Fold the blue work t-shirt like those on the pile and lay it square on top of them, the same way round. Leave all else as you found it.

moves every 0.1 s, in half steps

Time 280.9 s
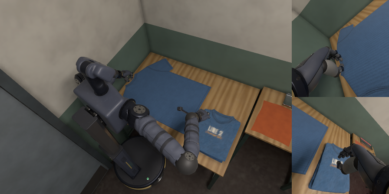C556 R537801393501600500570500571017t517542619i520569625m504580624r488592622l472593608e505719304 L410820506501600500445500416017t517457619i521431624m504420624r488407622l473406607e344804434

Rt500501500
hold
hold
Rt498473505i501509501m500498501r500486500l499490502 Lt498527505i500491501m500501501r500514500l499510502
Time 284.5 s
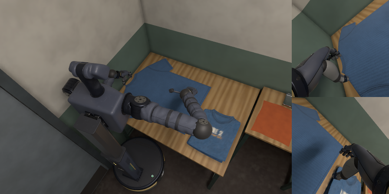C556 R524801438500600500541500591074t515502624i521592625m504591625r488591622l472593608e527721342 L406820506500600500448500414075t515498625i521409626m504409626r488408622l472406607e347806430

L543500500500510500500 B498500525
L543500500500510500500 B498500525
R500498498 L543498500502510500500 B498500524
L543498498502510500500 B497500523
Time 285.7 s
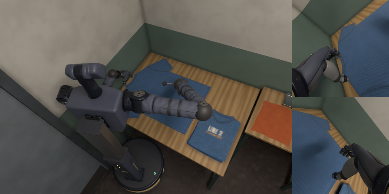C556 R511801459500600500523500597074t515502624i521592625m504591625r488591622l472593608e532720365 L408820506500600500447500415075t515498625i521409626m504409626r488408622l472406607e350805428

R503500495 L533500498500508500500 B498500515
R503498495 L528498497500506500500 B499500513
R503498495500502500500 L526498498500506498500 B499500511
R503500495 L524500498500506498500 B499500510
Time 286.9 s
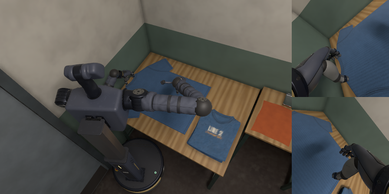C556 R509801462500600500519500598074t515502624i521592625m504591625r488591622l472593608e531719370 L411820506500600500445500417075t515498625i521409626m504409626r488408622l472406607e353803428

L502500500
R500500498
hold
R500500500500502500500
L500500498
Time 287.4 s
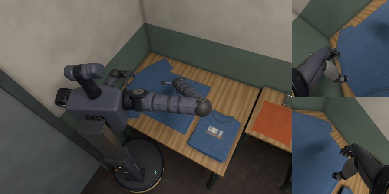C556 R509801461500600500520500598074t515502624i521592625m504591625r488591622l472593608e531718369 L412820506500600500445500417075t515498625i521409626m504409626r488408622l472406607e353803428

hold
hold
L500500500
L503500505 B498500502
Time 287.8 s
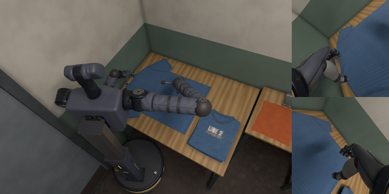C556 R509801461500600500520500598074t515502624i521592625m504591625r488591622l472593608e531718370 L412820506500600500445500417075t515498625i521409626m504409626r488408622l472406607e353803428

R497500503 L507500513 B494500504
R495500505500498500500 L508498517500502500500 B491500507
R493498506 L507498519 B489500509
R493498506500498500500 L507498521 B488500510
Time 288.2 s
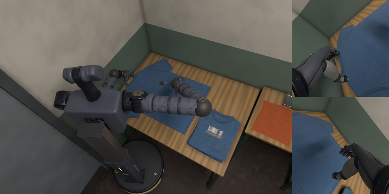C556 R506801461500600500518500598074t515502624i521592625m504591625r488591622l472593608e531719370 L411820506500600500445500416075t515498625i521409626m504409626r488408622l472406607e353802427

L509500522500502500500 B488500509
L512500518 B490500508
R504500499 L513500509500502500500 B494500505
R505500495500502500500 L511500504502502500500
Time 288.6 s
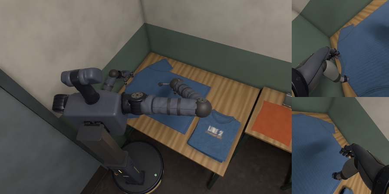C556 R504801460500600500515500599074t515502624i521592625m504591625r488591622l472593608e531719369 L410820506500600500446500416075t515498625i521409626m504409626r488408622l472406607e353800425

R506502492 L511500502500504500500
R505502495500502500500 L510502500
R503500495
hold
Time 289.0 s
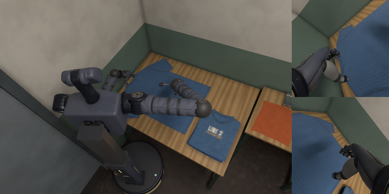C556 R505801459500600500516500599074t515502624i521592625m504591625r488591622l472593608e531718368 L412820506500600500445500417075t515498625i521409626m504409626r488408622l472406607e354800426

L500498498
hold
L500500502
hold
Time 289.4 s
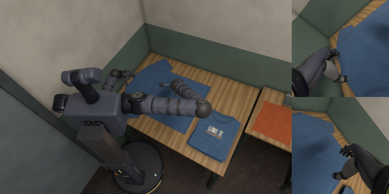C556 R505801458500600500516500599074t515502624i521592625m504591625r488591622l472593608e531718368 L412820506500600500445500417075t515498625i521409626m504409626r488408622l472406607e354800426

L500500500
hold
Le486500510
Le477498516
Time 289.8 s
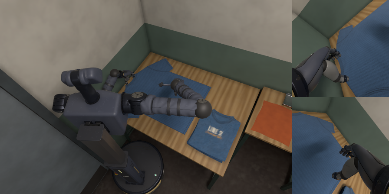C556 R505801458500600500516500599074t515502624i521592625m504591625r488591622l472593608e531718368 L412820506500600500445500417075t515498625i521409626m504409626r488408622l472406607e353800427

hold
hold
hold
hold
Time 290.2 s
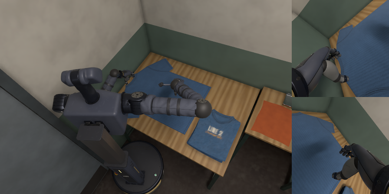C556 R505801458500600500516500599074t515502624i521592625m504591625r488591622l472593608e531718368 L412820506500600500445500417075t515498625i521409626m504409626r488408622l472406607e351800428

B496500502
B484500509
B468499518
B456499525
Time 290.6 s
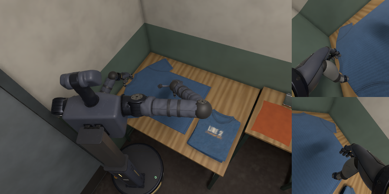C556 R501802455500600499513501599074t515502624i521592625m504591625r488591622l472593608e530718365 L407821499500600499448499415075t515498625i521409626m504409626r488408622l472406607e349800420

B451499526
R498496492 B456499523
B468499518
R503506512 B485500507
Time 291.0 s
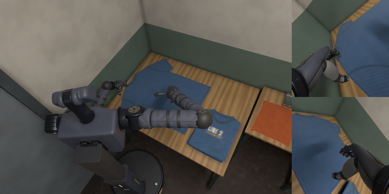C556 R495801442500600501507499600074t515502624i521592625m504591625r488591622l472593608e530718356 L398819480500600501453501412075t515498625i521409626m504409626r488408622l472406607e345800399

B496500495
B501500483
R500500500 B500500470
L503496493 B499500458
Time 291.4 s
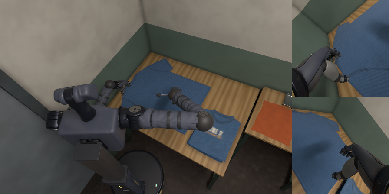C556 R500802437500600500513500599074t515502624i521592625m504591625r488591622l472593608e530718349 L406821482500600500448500415075t515498625i521409626m504409626r488408622l472406607e347800400

R502496489 B498500447
L503498497 B499500438
R502502501 B499500431
R500502502 B498500426
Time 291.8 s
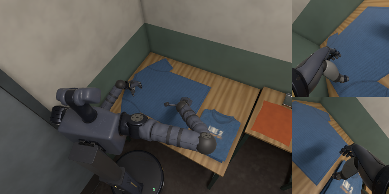C556 R515802414500600500531500595074t515502624i521592625m504591625r488591622l472593608e527718324 L431821475500600500433500426075t515498625i521409626m504409626r488408622l472406607e357800406

L500500500 B498500423
B498500422
B498500423
B498500427
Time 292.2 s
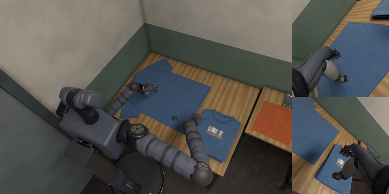C556 R527801382500600500552500585074t515502624i521592625m504591625r488591622l472593608e518718293 L458820462500600500417500444075t515498625i521409626m504409626r488408622l472406607e371800412

B499500433
B499500440
B499500449
B499500460
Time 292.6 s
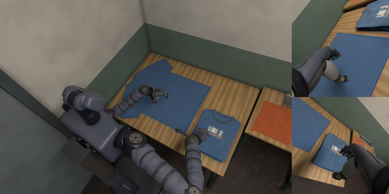C556 R530801361500600500565500576074t515502624i521592625m504591625r488591622l472593608e505718270 L475820450500600500410500457075t515498625i521409626m504409626r488408622l472406607e383800414

R500498502 L498500500 B499500473
L497500503 B499500486
R499500506 L497500505
hold
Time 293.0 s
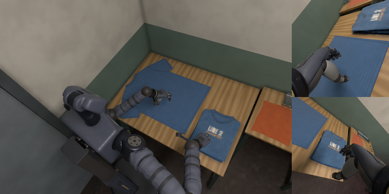C556 R530801354500600500569500573074t515502624i521592625m504591625r488591622l472593608e501718264 L480820445500600500408500462075t515498625i521409626m504409626r488408622l472406607e386800414

R499500502 L499500502
hold
hold
hold
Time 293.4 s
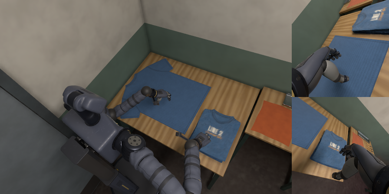C556 R530801354500600500568500573074t515502624i521592625m504591625r488591622l472593608e501718264 L480820446500600500408500462075t515498625i521409626m504409626r488408622l472406607e386800414

L500500500
hold
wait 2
R494504510500498500500t500509500i500491500m500492500r500492500l500488502 L482500504500496500500t500493500i500507500m500508500r500508500l500510502e482504510
R489510521500496500500t500512500i500487500m500488500r500488500l500485502 L465500508500490500500t500489500i500510500m500512500r500512500e462506523
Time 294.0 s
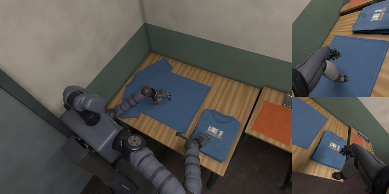C556 R530802355500600500568500573070t515504624i521589625m504589625r488589622l472590609e502719265 L478820446500600500408500461072t515497625i521410626m504410626r488410622l472409608e385800415

R485514530500496500500t500512500i500488500m500488500r500488500l500493500 L451502512500486500500t500489500i500510500l500508501e449508528
R486516534500494500500t501504500i500498500m500499500r500494500l500498500 L447502512500486500500t500497500i500503500l500504500e445506527
R484520537500494500500t501518497i499491499m500496499r500497500l500499500 L441504512500486500500t500497500i500503500l500502500e438504533
R482522535500494500500t500503500i500497500m500497500 L439506510500484500500m500502500e434498540
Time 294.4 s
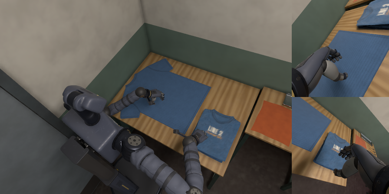C556 R527805361500600500565500576050t515515624i521579625m504580625r488578622l472581609e507722270 L469821448500600500412500453054t515488625i521419626m504420626r488420622l472418609e373801421

R482524537500494500500t500510498i500492499m500494499l500498500 L435508511498482500500t500490499i500506499m500503499e434498532
R483526541500492500500t500494501i500502500m500499500r500499500 L433508512498480500500t500498500i500502500m500501500
R482530543500492500500t500495501 L431510510500480500500t500501500i501499500m500499500e445510474
R482530543500492500500 L428512509500478502500
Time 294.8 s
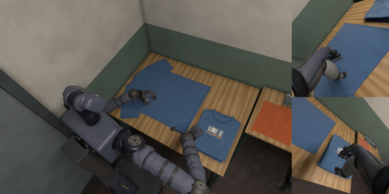C556 R524810369500600500561500579038t515521624i521574625m504576625r488577622l472579609e513728278 L455822450501600500419500441045t515483624i521423625m504422625r488420622l472418609e359802423

R483532541500492500500 L426516507500478502500
R483534543500490500500 L426516509500478500500
R483536543502490500500 L426518507500478500500
R483536543502492500500 L425520505500478500500
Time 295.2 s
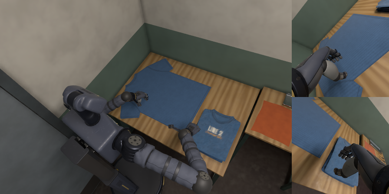C556 R519818380500600500555500583044t515518625i521576625m504576625r488577622l472579609e518734288 L437826452501600500432501427049t515485625i521421626m504421625r488420622l472418609e346803416

R485538543500492500500 L427522505500476502500
R487538540500490500500 L429520503500476502500
R487540540500490500500 L430522500500478500500
R488540538500492500500 L432522500500478500500
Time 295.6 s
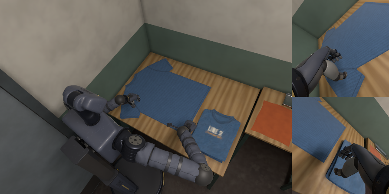C556 R517826387499600500550500586044t515518625i521576625m504576625r488577622l472579609e521741297 L424830452500600500444500417049t515485625i521421626m504421625r488420622l472418609e333802408

R488540538500490500500 L434524499500480502500
R490538535501490498500 L436526499500484502500
R491538533501488498500 L440530498500486500500
R494540528500488500500e504518536 L444534497500488500500
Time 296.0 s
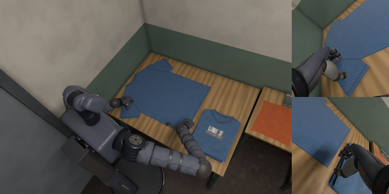C556 R514836396500600500543500590044t515518625i521576625m504576625r488577622l472579609e522748306 L408836452500600500456500410049t515485625i521421626m504421625r488420622l472418609e322798400

R496538528500490500500 L447536494500488500500
R499488494502502500500 L500498498500500500500
R497474480
L498498499
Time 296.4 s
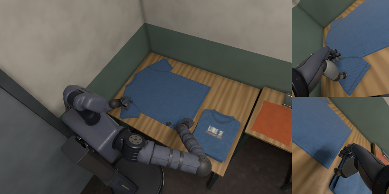C556 R514836397500600500542500591044t515518625i521576625m504576625r488577622l472579609e523748307 L407836452501600501457501410049t515485625i521421626m504421625r488420622l472418609e321798400

hold
hold
hold
L494508499500498498500e500502484
L483524498499494496500e503502452
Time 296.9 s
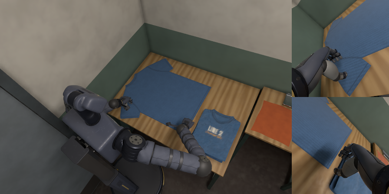C556 R514837397500600500542500591044t515518625i521576625m504576625r488577622l472579609e523748307 L407837452501600500457501410049t515485625i521421626m504421625r488420622l472418609e321798399

L463544492499490496500e506500412
L436556480500486500500e506492388
L493486489504502499500 B500500500
hold
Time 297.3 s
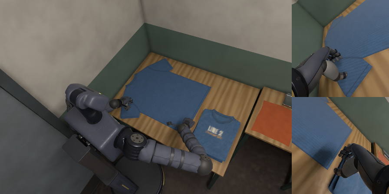C556 R515837398499600500542500591044t515518625i521576625m504576625r488577622l472579609e523748307 L407840454502600500459501409049t515485625i521421626m504421625r488420622l472418609e322798395

hold
hold
hold
L497496495
